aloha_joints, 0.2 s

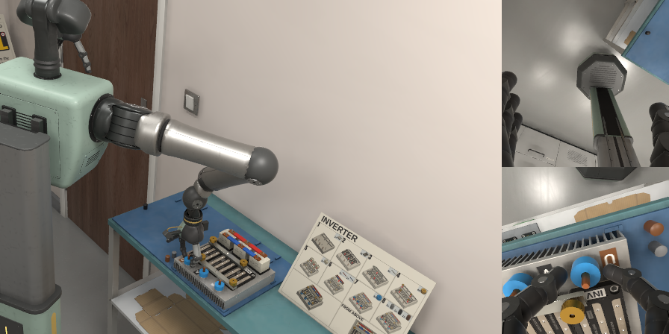R joints 67 83 -116 130 -51 -31 73, 244 -368 77, -1 0 -100, 60 80 -1, 35, tips 0 -27 145, 23 101 131, 0 26 146, -23 99 132. L joints 150 37 -119 113 -84 46 -114, 438 209 547, 0 0 -100, 0 -100 0, 126, tips 0 76 145, 23 -74 147, 0 -74 147, -23 -74 147. Torso joints 921. Base. Camera -1084 -878 1239, 84 22 -49, 33 -93 14
[2.617, 0.649, -2.077, 1.970, -1.470, 0.802, -1.995, 1.00, 0.000, 0.076, 0.145, 0.023, -0.074, 0.147, 0.000, -0.074, 0.147, -0.023, -0.074, 0.147, 1.174, 1.454, -2.018, 2.262, -0.890, -0.534, 1.270, 0.28, 0.000, -0.027, 0.145, 0.023, 0.101, 0.131, 0.000, 0.026, 0.146, -0.023, 0.099, 0.132, 0.921, 0.000, 0.000, 0.000]

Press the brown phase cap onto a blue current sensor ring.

[2.617, 0.650, -2.077, 1.971, -1.470, 0.802, -1.994, 1.00, 0.000, 0.076, 0.145, 0.023, -0.074, 0.147, 0.000, -0.074, 0.147, -0.023, -0.074, 0.147, 1.194, 1.475, -1.999, 2.292, -0.938, -0.524, 1.294, 0.28, 0.000, -0.028, 0.144, 0.023, 0.102, 0.129, 0.000, 0.025, 0.146, -0.023, 0.101, 0.130, 0.921, 0.000, 0.000, 0.000]
